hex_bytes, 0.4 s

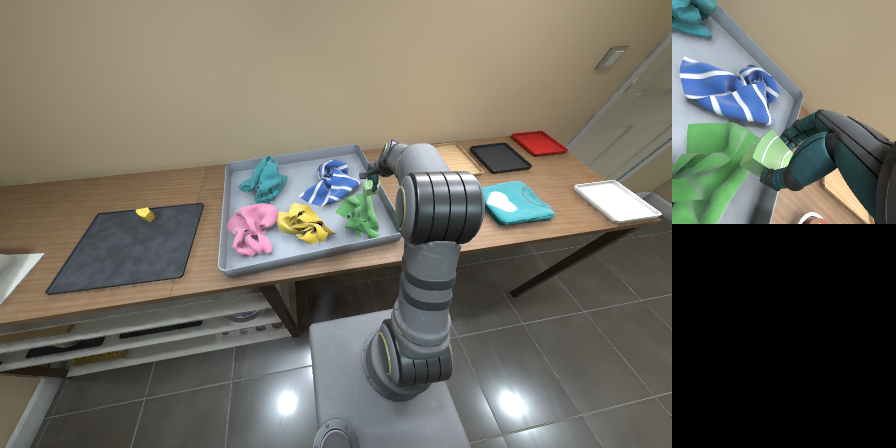R 125 521 580, 0 100 0, -11 0 99, 35, tips 13 14 105, 18 63 106, 3 62 105. Base. Head -10 52. Camera 679, 0 79 62, 100 0 0

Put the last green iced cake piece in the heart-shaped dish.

3A87F581E80280B92BBE6800800800800800800800800800800800800800800
